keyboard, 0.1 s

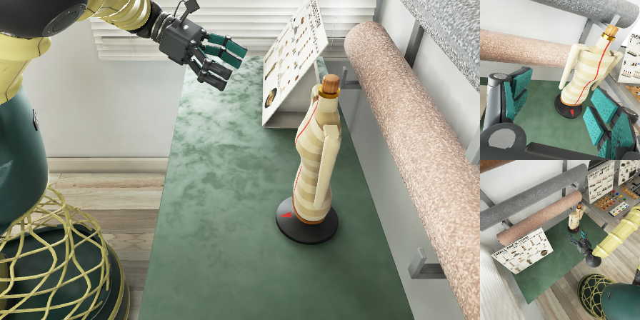R -16 405 750, 87 39 -29, -32 0 -95, 85. Base. Camera 698, 0 66 75, 100 -1 0

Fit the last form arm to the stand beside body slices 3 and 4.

> a4 r6 w4 e1 j1
